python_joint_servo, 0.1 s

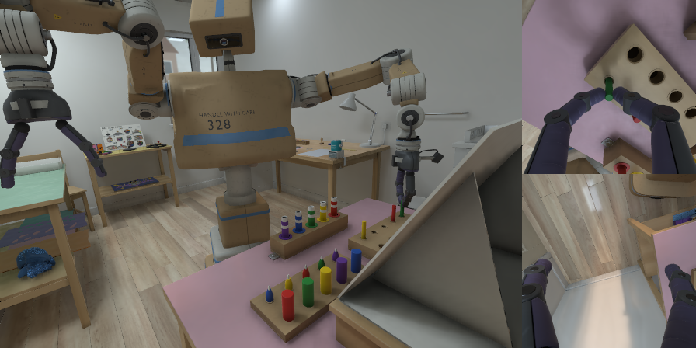R joints 127 -14 105 91 84 33 106, 397 -402 269, 0 0 -100, 0 100 0, 126, tips 0 -74 146, 0 74 147. L joints 114 54 -130 102 -66 8 -69, 375 409 79, 0 0 -100, 91 -42 0, 7, tips 0 12 146, 0 -11 147. Torso joints 455. Base. Camera 940 -156 364, -94 25 -25, 27 96 -6
right.servo_j([2.215, -0.253, 1.837, 1.596, 1.463, 0.584, 1.846])
right.gripper.move(0.126)
right.move_thumb(0.000, -0.074, 0.146)
right.move_index(0.000, 0.074, 0.147)
left.servo_j([1.990, 0.939, -2.269, 1.781, -1.154, 0.140, -1.207])
left.gripper.move(0.007)
left.move_thumb(0.000, 0.012, 0.146)
left.move_index(0.000, -0.011, 0.147)
torso.move(0.455)
base.move(0.000, 0.000, 0.000)

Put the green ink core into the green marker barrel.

left.servo_j([1.993, 0.940, -2.268, 1.783, -1.157, 0.142, -1.206])
left.gripper.move(0.000)
left.move_thumb(0.000, 0.008, 0.144)
left.move_index(0.000, -0.004, 0.143)
